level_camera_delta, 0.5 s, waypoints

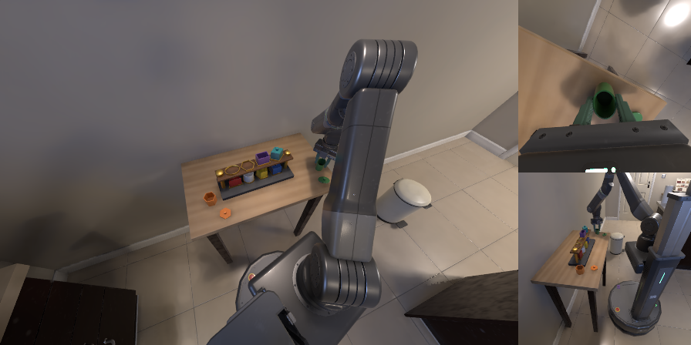R 315 664 570, 0 100 0, 79 0 -61, 39. Base. Head 54 52. Camera 1519, 0 79 61, 100 0 0

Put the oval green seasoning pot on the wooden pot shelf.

R482411496500487501491 B500500500
